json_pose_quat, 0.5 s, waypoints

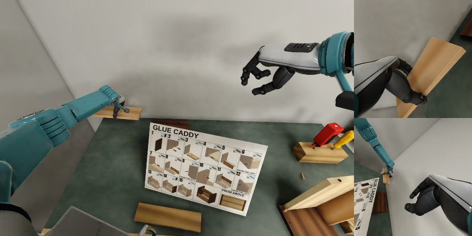R 469 -32 1287, 28 26 -92, 38 85 36, 8, tips 15 30 124, 15 63 126, 7 44 74. L 581 545 924, -8 33 -94, -97 -24 0, 73, tips 16 -4 125, 21 -91 126, 4 -92 125. Base. Head 20 45. Camera 108 28 1495, 66 24 -71, 34 -94 0
{"right": {"position": [0.469, -0.032, 1.287], "rotation": [0.111, 0.216, 0.956, 0.162], "gripper": 0.008, "thumb": [0.015, 0.030, 0.124], "index": [0.015, 0.063, 0.126], "middle": [0.007, 0.044, 0.074]}, "left": {"position": [0.581, 0.545, 0.924], "rotation": [0.108, -0.777, 0.605, 0.136], "gripper": 0.073, "thumb": [0.016, -0.004, 0.125], "index": [0.021, -0.091, 0.126], "middle": [0.004, -0.092, 0.125]}, "base": [0.000, 0.000, 0.000], "head": [0.349, 0.787]}

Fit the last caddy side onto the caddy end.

{"right": {"thumb": [0.014, 0.030, 0.125], "index": [0.015, 0.064, 0.125]}, "left": {"position": [0.390, 0.495, 0.929], "rotation": [0.045, -0.784, 0.616, 0.060], "gripper": 0.058, "thumb": [0.018, -0.055, 0.113], "index": [0.020, -0.057, 0.121], "middle": [0.005, -0.073, 0.123]}, "head": [0.348, 0.788]}
